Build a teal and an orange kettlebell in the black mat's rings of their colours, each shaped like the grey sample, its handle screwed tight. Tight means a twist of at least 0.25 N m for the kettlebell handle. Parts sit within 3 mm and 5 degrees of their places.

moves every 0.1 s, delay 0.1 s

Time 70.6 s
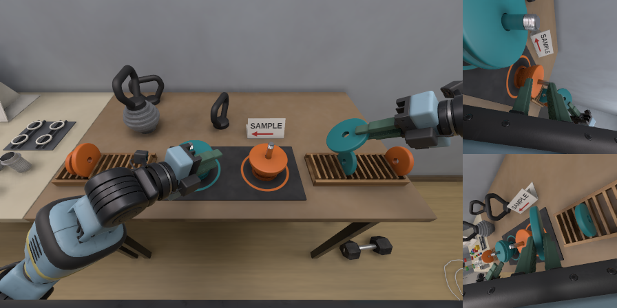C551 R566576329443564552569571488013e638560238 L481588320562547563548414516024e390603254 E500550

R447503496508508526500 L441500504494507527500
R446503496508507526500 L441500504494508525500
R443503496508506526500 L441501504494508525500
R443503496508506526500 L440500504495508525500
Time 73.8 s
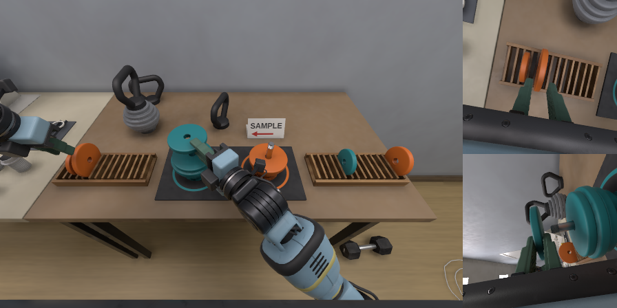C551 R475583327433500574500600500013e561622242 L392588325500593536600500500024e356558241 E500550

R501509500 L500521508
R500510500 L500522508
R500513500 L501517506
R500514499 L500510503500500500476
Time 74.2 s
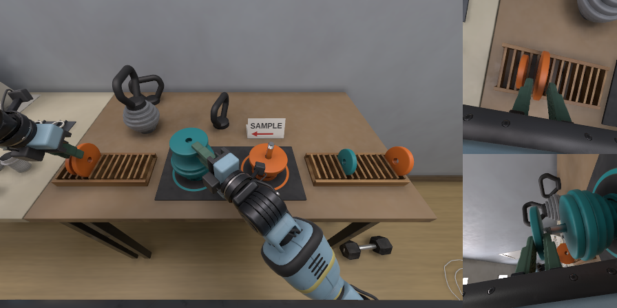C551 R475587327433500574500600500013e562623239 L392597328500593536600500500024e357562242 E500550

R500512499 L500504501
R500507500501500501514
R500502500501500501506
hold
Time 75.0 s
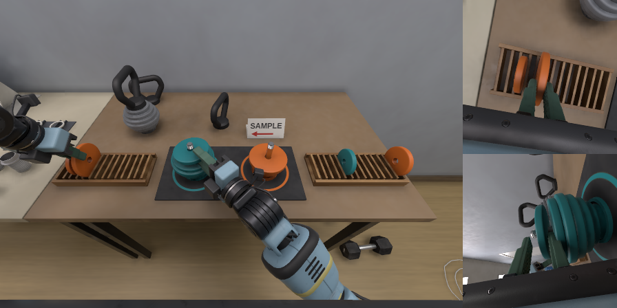C551 R475593327433500574500600500020e563623237 L392598329500594535600500500013e357562243 E500550

R504497495 L501462501501500499500
R509497489 L504449500502499497500
R514497484 L512449498503498492500e500488507
R517497483501500500504 L522458498504496485500
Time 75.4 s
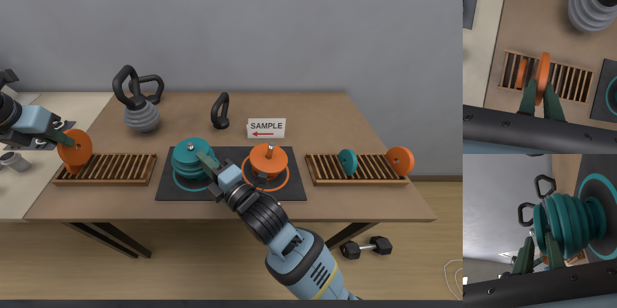C551 R478592323433500574500600500020e566624233 L395580329505593537600494502013e358559246 E500550

R519494488499500498500 L533475498506495479500
R521493496495499494500e526493513 L542490498507494476500
R530494502492496487500e544483534 L547499498506494475500
R541498504488494480500e558470547 L550500498506494474500
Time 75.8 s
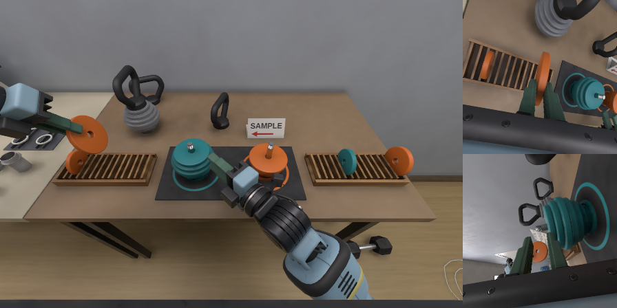C551 R489589321431511572510599494024e579621238 L412575328532583546591460508013e357560243 E500550

R550501504486493474500 L552501498507493473500
R555501504487491472500 L551501497507493473500
R557501504488490473500 L551502497507494474500
R558501505490491474500 L552502498507494474500
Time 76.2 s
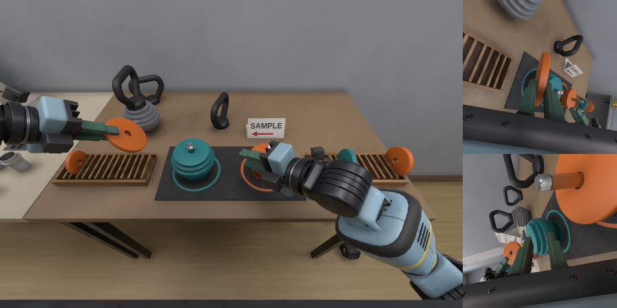C551 R511589322435550558548585480024e605600256 L434576328555560558568428510013e358568239 E500550

R558501505491490476500 L554503497507494473500
R559501505491490477500 L554503497507494473500
R560500505491490477500 L555502497507495473500
R560500505492489477500 L555502497507495473500
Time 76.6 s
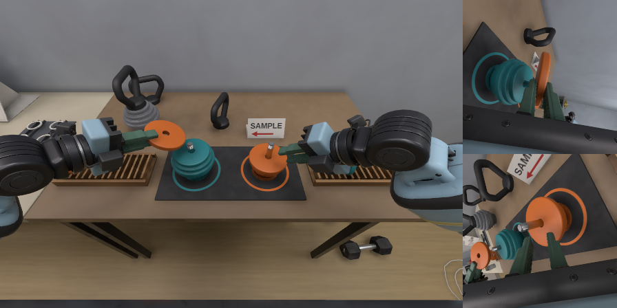C551 R537589324451576541577560481024e619582260 L457578327567530568535406507013e369590240 E500550

R560500504492489477500 L555502497507495474500
R560500504491490477500 L556501497506495477500
R560500505491490476500 L557499497504497484500
R559500505492490477500 L557498498503498491500e567531500
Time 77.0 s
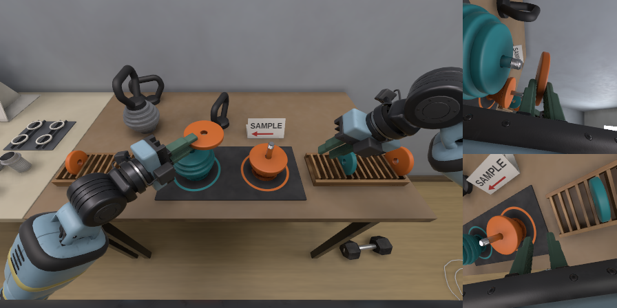C551 R563589326475594524595528489024e624570261 L481580327567504574504400502013e400616236 E500550

R559500504493491479500 L556497498e561520504
R559500504494492482500e511478495 L556497498e558514505
R558500504496495488500e514477489 L554496498502501499500
R558500504498498493500e516483481 L550497498
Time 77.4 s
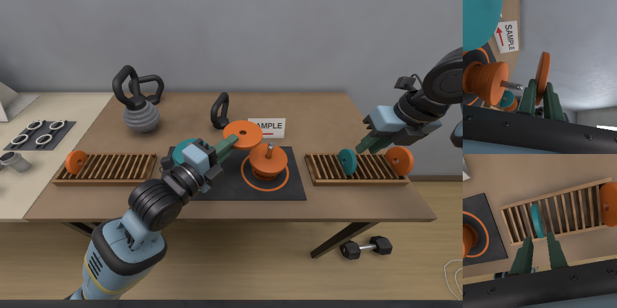C551 R588589328497599514600503500024e629561259 L504581327566502575501400502013e425623238 E500550

R557500504 L539499497
R554500504 L528501497
R545500503 L515504498
R535500502 L506504499
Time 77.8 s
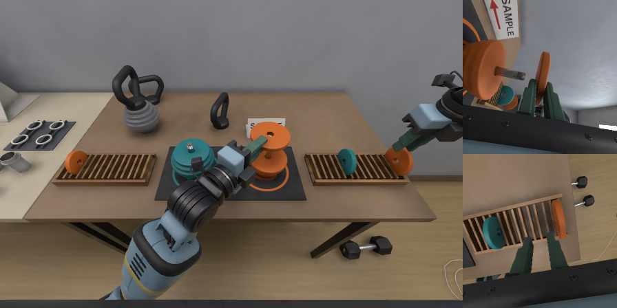C551 R611589329499599514600501500024e634557251 L517582327567501575501400501013e437623238 E500550

R522499501 L501503499
R510499501
R503500500
R501500500 L500497500502500498500
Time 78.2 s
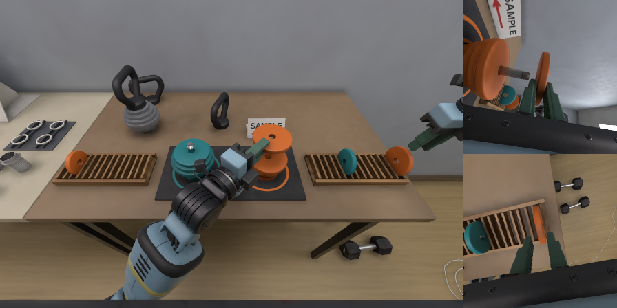C551 R618589330500599514600500500024e635556250 L517584327567501574501400501013e437623237 E500550

hold
hold
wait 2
R499500500
hold
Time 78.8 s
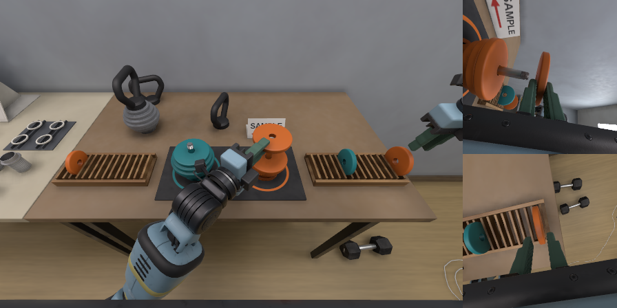C551 R618589330500599514600500500024e635556250 L517583327567500574500400500013e437623237 E500550

hold
hold
R500508501 L501502499
R500516502 L502506499
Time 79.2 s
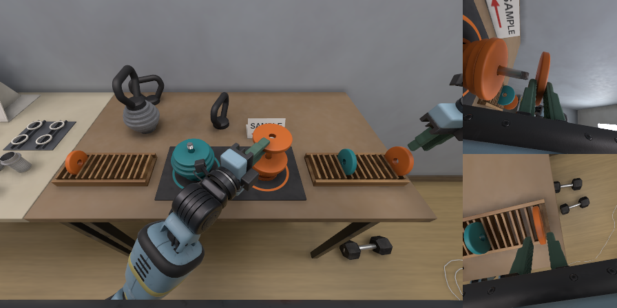C551 R618591330500599514600500500024e635557250 L517584327567500574500400500013e437624237 E500550

R500522502 L501509500
R500523503 L500510500
R499518502 L500514500
R499510501500500500476 L500517499
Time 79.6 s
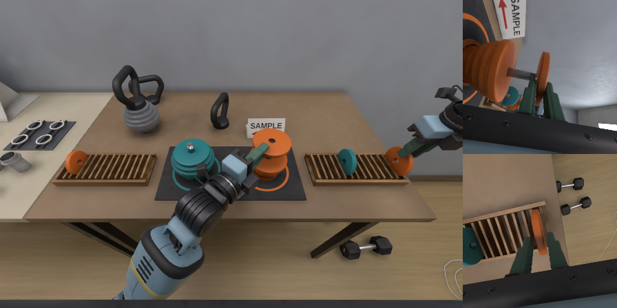C551 R617600331500599514600500500024e634559250 L518590327567500574500400500013e436624234 E500550

R500504500 L500517499
L500516500501500499515
L500510500501500499506
hold
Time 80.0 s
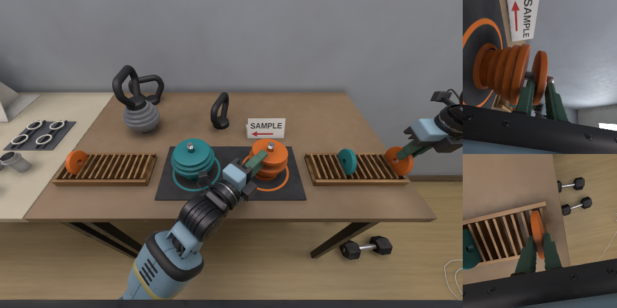C551 R618601332500599514600500500013e634560250 L518596327567499574499400500027e434625232 E500550

hold
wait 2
R500499500
R500491500
R500480500 L499497499
